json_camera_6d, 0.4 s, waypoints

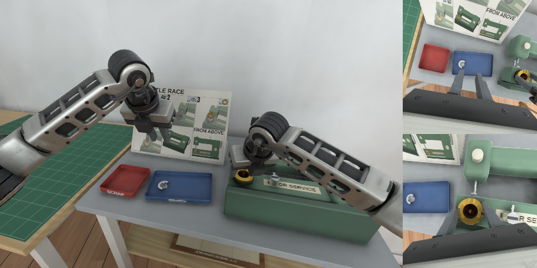R 125 111 550, -5 56 82, 99 -6 10, 56. L -112 8 511, 9 59 80, 98 10 -18, 26. Camera 497, 0 -87 -50
{"right": {"position": [0.125, 0.111, 0.550], "rotation": [-0.108, -0.824, 0.557, 0.993, -0.060, 0.104], "gripper": 0.056}, "left": {"position": [-0.112, 0.008, 0.511], "rotation": [0.192, -0.802, 0.566, 0.977, 0.104, -0.184], "gripper": 0.026}}

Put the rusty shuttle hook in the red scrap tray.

{"right": {"position": [0.126, 0.095, 0.540], "rotation": [-0.108, -0.824, 0.556, 0.993, -0.060, 0.105], "gripper": 0.046}, "left": {"position": [-0.091, 0.016, 0.512], "rotation": [0.258, -0.793, 0.551, 0.959, 0.141, -0.247], "gripper": 0.026}}
